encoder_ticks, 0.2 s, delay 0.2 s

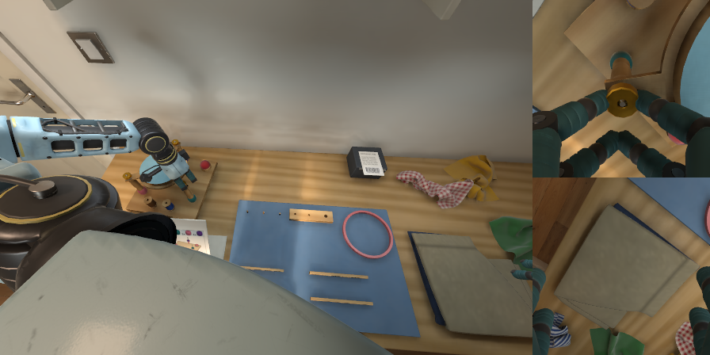R joints 57 95 -60 113 91 -86 -41, 377 -440 282, 0 0 -100, 50 87 1, 112, tips 19 -66 131, 19 66 131, -19 66 131, -19 -66 131. L joints 64 104 -99 122 75 -54 -90, 296 434 140, 8 -2 -100, 37 93 0, 13, tips 19 15 131, 19 -14 131, -19 -6 130, -19 2 130. Torso joints 805. Base. Head 29 57. Camera 112 33 711, 47 26 -84, 48 -88 0
2697,3126,1361,3332,3086,1072,1577,112,19,-66,131,19,66,131,-19,66,131,-19,-66,131,2781,3234,919,3440,2907,1439,1028,13,19,15,131,19,-14,131,-19,-6,130,-19,2,130,805,0,0,2048,2374,2700

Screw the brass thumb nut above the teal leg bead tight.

2698,3125,1362,3332,3086,1071,1577,112,19,-66,131,19,66,131,-19,66,131,-19,-66,131,2778,3233,917,3437,2907,1448,1006,0,19,5,127,19,3,124,-19,6,124,-19,-9,124,804,0,0,2048,2374,2699
